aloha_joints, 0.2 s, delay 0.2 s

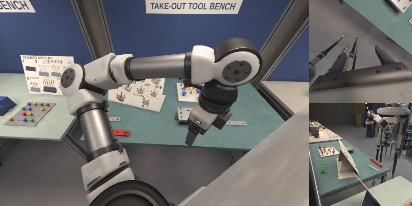R joints -5 107 54 133 52 103 28, 344 -252 315, 0 1 -100, 24 -97 0, 84. Torso joints 684. Base. Camera 241 -40 629, 62 -35 -70, -49 -87 0
[-0.085, 1.860, 0.938, 2.315, 0.914, 1.803, 0.497, 0.77, 0.684, 0.000, 0.000, 0.000]

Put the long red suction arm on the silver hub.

[-0.442, 1.803, 1.022, 2.414, 1.000, 1.742, 0.657, 0.46, 0.684, 0.000, 0.000, 0.000]
